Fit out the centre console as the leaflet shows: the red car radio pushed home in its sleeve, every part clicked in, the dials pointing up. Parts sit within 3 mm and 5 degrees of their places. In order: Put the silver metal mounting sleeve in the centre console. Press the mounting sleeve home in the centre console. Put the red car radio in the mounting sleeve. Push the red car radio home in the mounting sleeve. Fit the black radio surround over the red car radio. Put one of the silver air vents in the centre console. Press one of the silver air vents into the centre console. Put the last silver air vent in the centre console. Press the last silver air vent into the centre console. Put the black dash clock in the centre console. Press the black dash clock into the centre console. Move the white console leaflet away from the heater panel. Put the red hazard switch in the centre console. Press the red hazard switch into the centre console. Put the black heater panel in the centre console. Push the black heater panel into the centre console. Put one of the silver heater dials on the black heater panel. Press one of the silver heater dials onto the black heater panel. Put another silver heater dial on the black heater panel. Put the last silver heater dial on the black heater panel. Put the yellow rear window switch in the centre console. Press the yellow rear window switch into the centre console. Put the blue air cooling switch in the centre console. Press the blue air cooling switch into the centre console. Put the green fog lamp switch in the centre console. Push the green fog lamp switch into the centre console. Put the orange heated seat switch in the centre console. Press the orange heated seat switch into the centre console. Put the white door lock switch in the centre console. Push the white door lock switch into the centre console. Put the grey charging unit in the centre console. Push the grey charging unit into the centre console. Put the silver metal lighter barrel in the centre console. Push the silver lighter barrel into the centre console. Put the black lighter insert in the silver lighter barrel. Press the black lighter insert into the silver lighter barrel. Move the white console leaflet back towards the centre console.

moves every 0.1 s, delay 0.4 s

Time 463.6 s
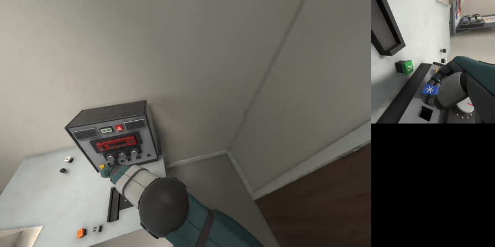C547 R396674321492576564402504482018t514531624i521564625m504564624e486573261 E542548

R498499504497502498500t504519493i500488496m499495498
R498498504497502499500
R498498504497503499500
R498498503497502499500
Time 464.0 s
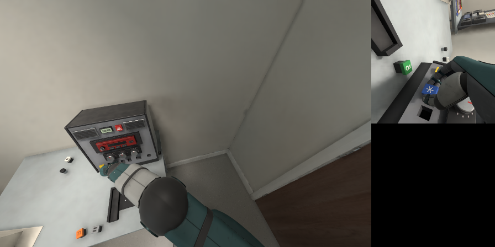C547 R395674322495580560401506485018t514531624i521564625m504564625e485574261 E542548

R499498502
hold
R500499502t502518495i499487496
hold
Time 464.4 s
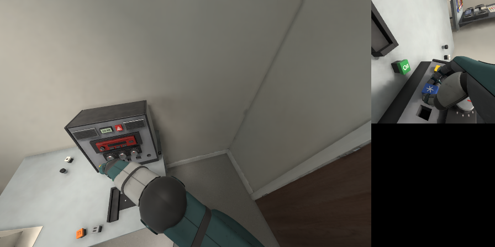C547 R395673323499583556401507488018t515531624i521565625m503564624e485575262 E542548

Rt501513496i499490497m500496499
Rt500505499i500497500m500499500
Rt500499499i500501500m500501500
Rt500497500i500503500m500504500
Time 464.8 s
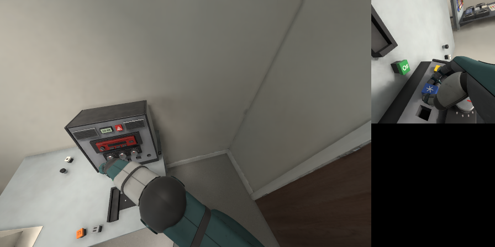C547 R395673323500583556401508488018t516531624i521565625m503564624e485576263 E542548

Rt500496500i500505500m500506500
Rt500493500i500507500m500508501
Ri500504500m500509502
Rt500496500m500510502
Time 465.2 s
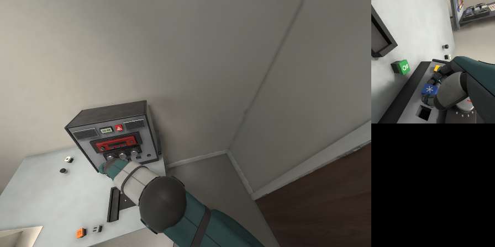C547 R395673323500583556401508488021t515529624i521566625m504564624e485576262 E542548

R500500500m500509502
R502499493499500500500m500509502
R504497486m500507502
R505494482499499501500m500499501
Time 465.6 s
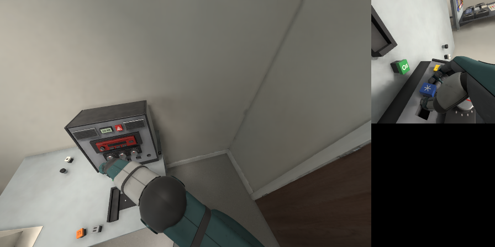C547 R394673324499583556401508488033t515522624i521572625m504569624e485575263 E542548

R505494482m500495500
R503497489
R501499496m500497499
hold
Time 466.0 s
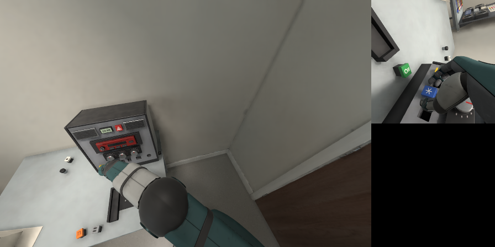C547 R396672320499583555401507487038t515522624i521572625m504578626e486573261 E542548

hold
R502501500t500504500i500495500m500495500
R503503501
R504504502i500495500m500495500
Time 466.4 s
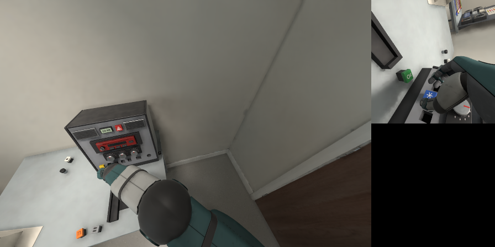C547 R397671316498584555401506487036t515522624i521572625m504573625e487570259 E542548

R504504502t500503500i500495500m500495500
R502503504t500503500i500495500m500495500
R500503506t500503500i500495500m500495500
R499503508500500500500t500503500i500495500m500495500
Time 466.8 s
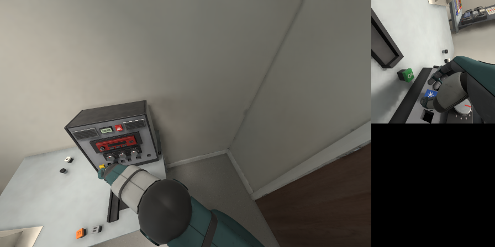C547 R397672316498584555401507487028t515525624i521568625m504568625e487570259 E542548

R499503509t500503500i500495500m500496500
R499503508500500500500t500504500i500495500m500495500
R498502507500500500500t500504500
R498501506500500500500t499504500
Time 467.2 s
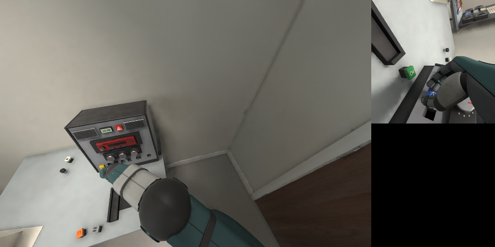C547 R398673318499583555401507487019t516528624i521562625m504562625e486571260 E542548

R499500506t499504501
R500501507t500504500
R500501507t500501500i500499500
R501501507500501500500t501507498i500495499m499499501
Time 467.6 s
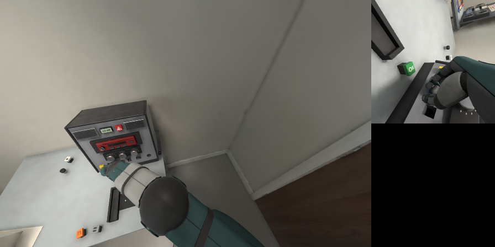C547 R397674321500583555401508488009t516532624i521557626m505556625e486573262 E542548

R501500507t501511496i499492497m499498500
hold
Rt499497501i500504501m499503502
Rm499506503
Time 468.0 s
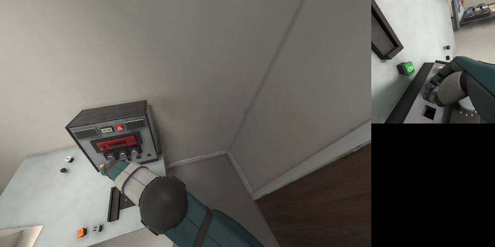C547 R397675322500583556401508488005t515536624i521556626m505554623e485574262 E542548

R503500502t500496502m499506504
R504499497500500501500m499507504
R503498492m499506504
R503498490
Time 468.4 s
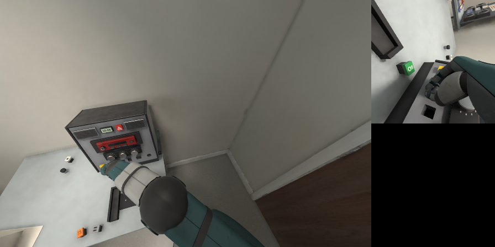C547 R397674322500583555401508488000t515540623i521554625m504552623e485574263 E542548

R502498493m500499500
R501499497500500500500m501497499
R500500499m501497498
hold
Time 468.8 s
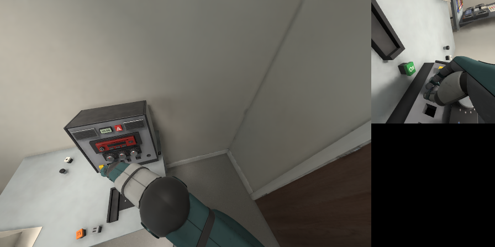C547 R398674319499583555401507488005t515537624i521556625m503559627e486572261 E542548

R500499498t500495500i500506500m500505499
R503497492499500500500t500483500i500517500m500515500
R504495485m500516500
R499492478498500501500i500511500
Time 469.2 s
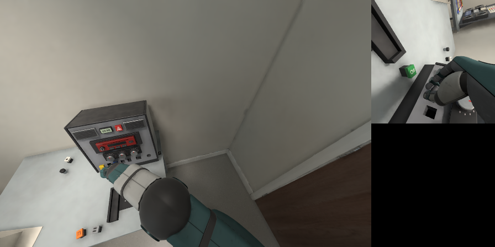C547 R398674318499583555401507487004t515537624i521556625m504557626e487571260 E542548

R493491474496501502500
R486488471493503503500
R483486472492504504500
R487490481494503503500
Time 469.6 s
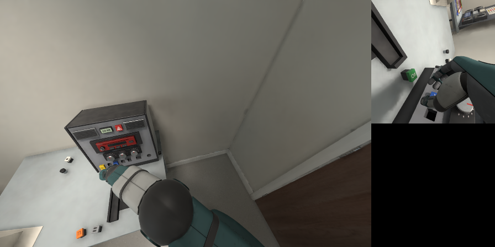C547 R399672314498584554401506487033t515523625i521571625m504571625e487569259 E542548

R495496493
hold
hold
B501500501
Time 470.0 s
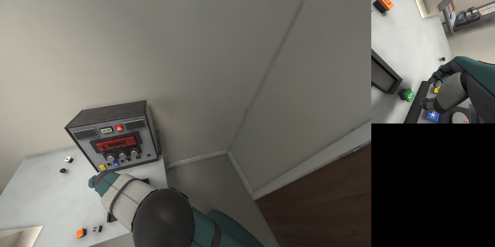C547 R393667302496589546400500491038t515521624i521573625m504573625e487566254 E542548

B506500509
B516500523
R500500499 B528501540
B538502554
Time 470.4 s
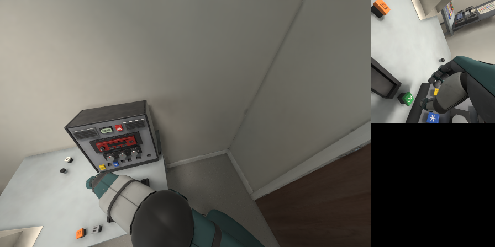C547 R393667301496589545400500491038t515520624i521573625m504573625e487565253 E542548

R500499499 B545503564
B548503568
B548503568
B546503564
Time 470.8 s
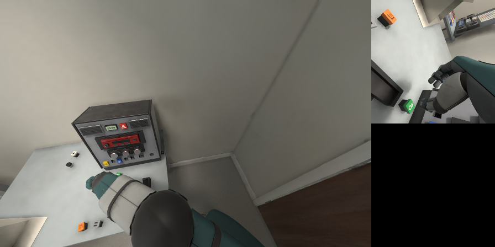C547 R393667301496589545400500491038t515520624i521573625m504573625e486565252 E542548

B541502557
B531501543
B520501528
R499500500 B509500513
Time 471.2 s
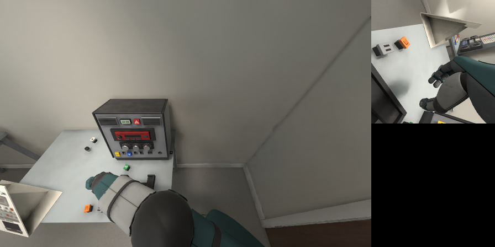C547 R393667301496589545400500491038t515520624i521573626m504573625e486565252 E542548

R500500501
hold
hold
R501500500
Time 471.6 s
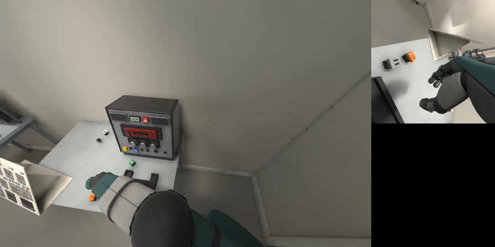C547 R393667301496589545400500491038t515520624i521573625m504573625e487565252 E542548

hold
hold
R507507520494510501500
R514514541488520502500
R518517550486524502500
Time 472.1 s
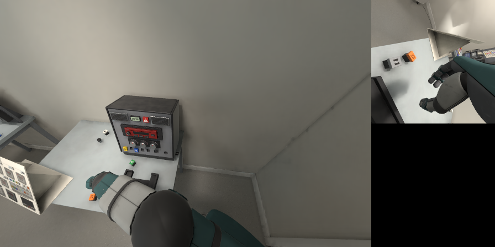C547 R393667301496589545400500491038t515520624i521573626m504573625e487565253 E542548

R519515548486524503500
R519511541489521503500
R517509534491517502500
R514508526493513502500
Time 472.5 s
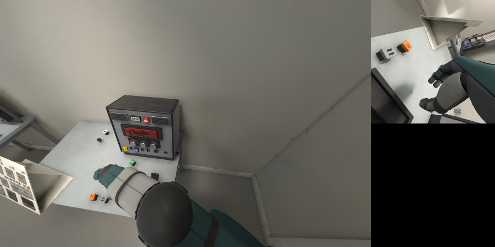C547 R397671312502594535400499510038t515520624i521573626m504573625e487568257 E542548

R512506519495510501500
R510504514497507501500
R507503510498504501500
R505503507499503500500
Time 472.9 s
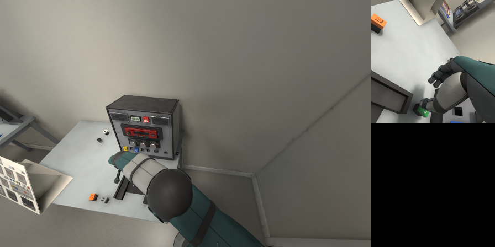C547 R404676327507598518407499538038t515520624i521573626m504573625e488575266 E542548

R504502505499502500500
hold
hold
hold
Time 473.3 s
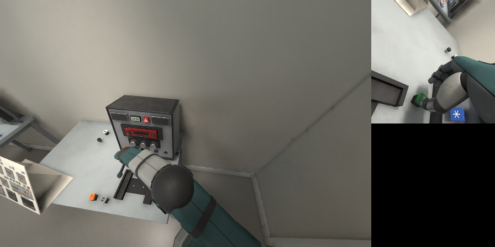C547 R407678332507599513411500547038t515520624i521573626m504573625e489577270 E542548

R501505501502498500500
R502511502503497499500
R503514503503496499500
R502513503503497499500
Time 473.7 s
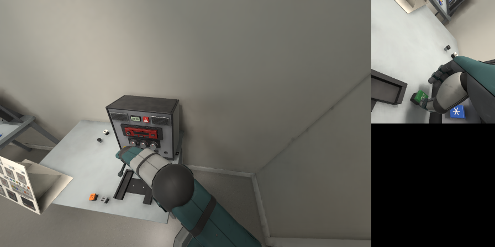C547 R408679333507599512412500548038t515520624i521573626m504573625e489577270 E542548

R502513502502498499500
R501512502
R501510502
R501506502
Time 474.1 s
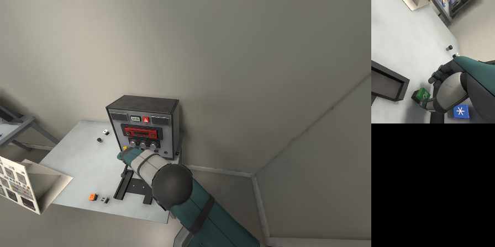C547 R409683334507598516410500544038t515520624i521573626m504573625e489579271 E542548

R501504501
R501503501
hold
R500501500
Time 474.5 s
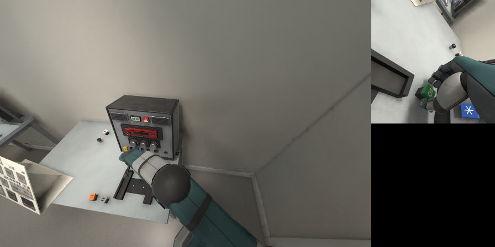C547 R409688335508598517410500543038t515520624i521573625m504573625e488582272 E542548

R500501500
hold
hold
hold
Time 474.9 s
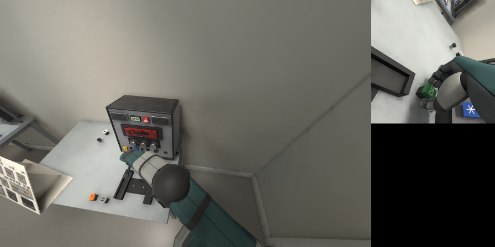C547 R410689336508598517410500543038t515520624i521573626m504573625e488583273 E542548

hold
hold
R501500500
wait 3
Rt500513500i500488500m500488500
R501499499
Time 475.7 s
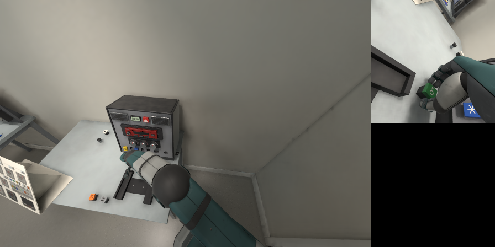C547 R410689336508598517410500543038t515520624i521573625m504573625e487584273 E542548

Ri500491500m500489500
R501498499t501506498i500496498m500499499
R500494499t501514495i500492497m500498498
R500488500t502521492i499488495m500496497
R500482500i499487496m500494497
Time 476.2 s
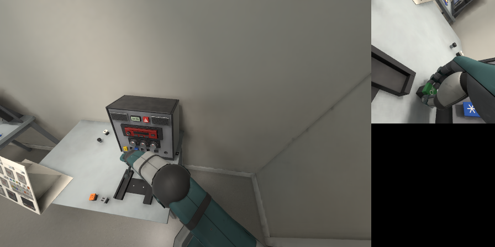C547 R410689336508598517410500543021t515529625i521564626m504564626e488583273 E542548

R500477500i499486496
R500475500t502519494m500493498
R500475500
R501484500
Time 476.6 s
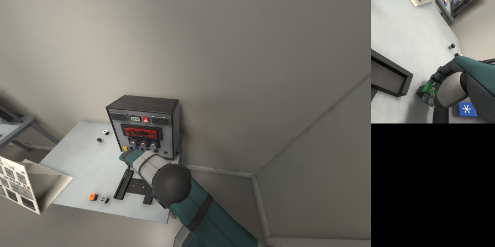C547 R410685336508598517410500543019t515531624i521564625m504565625e488582272 E542548

hold
R500499501
hold
R499496499501499500500
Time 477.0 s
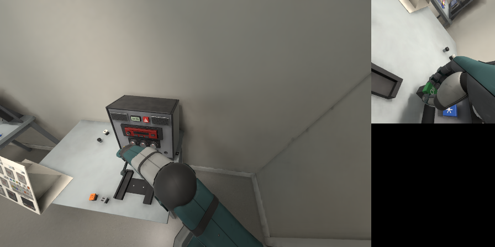C547 R410675336508598517410500543019t515531624i521564626m504565625e490576271 E542548

R489483494507494503500
R478468490513489507500
R474460486516488508500
R476461486515489508500
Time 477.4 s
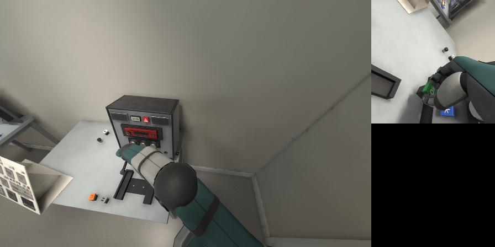C547 R410675336508598517410500543019t515530624i521564626m504564625e491575270 E542548

R485476490510493505500
R495491496
hold
hold
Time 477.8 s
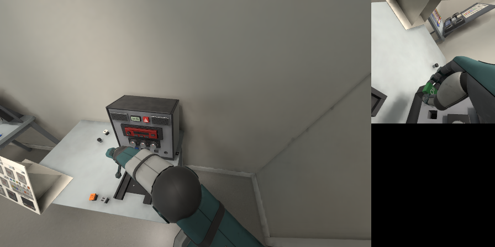C547 R401661332495593535405485528019t515530624i521564626m504564625e492569266 E542548

R500500499
B493500500
B482500501
B468500502
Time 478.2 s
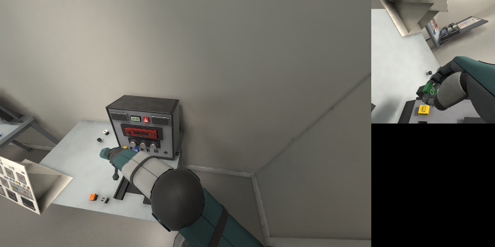C547 R398657331491591541405481523019t515530624i521564626m504564625e492566263 E542548

B457500503
B447500503
B440500504
B436500505
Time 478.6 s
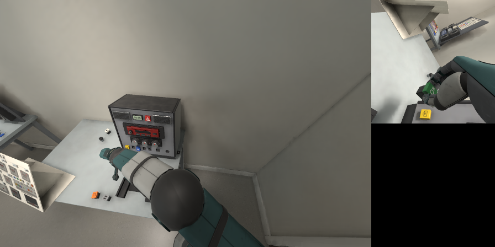C547 R398657330491591540405480523019t515530624i521564626m504564625e493566264 E542548

B435500506
B437500506
B441500505
B448500505
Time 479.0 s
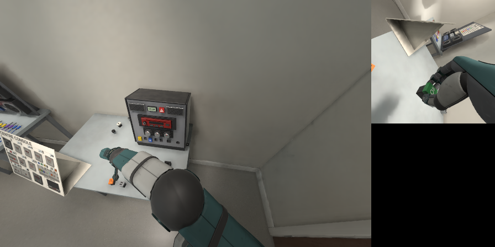C547 R398657330491591540405480523019t515530624i521564626m504564625e494566265 E542548

B458500504
B470500503
B483500502
hold
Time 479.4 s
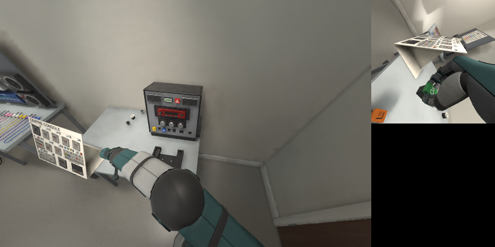C547 R398657331491591541405481523019t515530624i521564626m504564625e494566265 E542548

hold
hold
hold
hold
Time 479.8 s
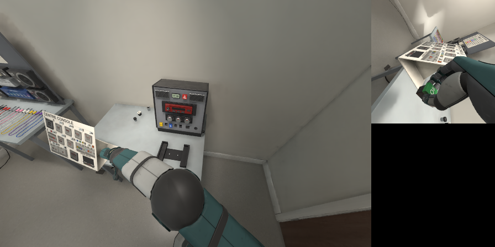C547 R398657331491591541405481523019t515530624i521564626m504564625e493566264 E542548

hold
R509510520509497499500
R518520539517495498500t501519494m501493497
R527525547521495497500
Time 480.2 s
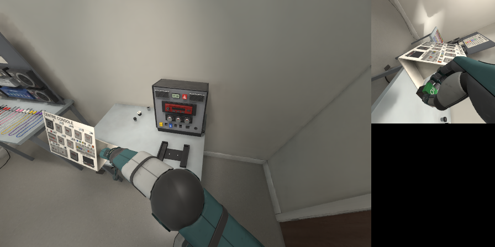C547 R398657331491591540405481523019t515530624i521564626m504564625e492566263 E542548

R533521543522496497500
R540516540523497497500
R544514540524498496500
R546511540524499495500
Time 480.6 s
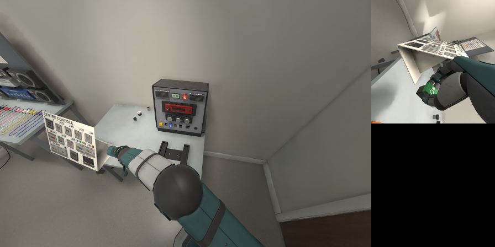C547 R403662341491584554403480515019t515530624i521564626m504564625e492569266 E542548

R547508539525501493500
R549505539525502492500
R548505538524503492500
R547506538523504492500
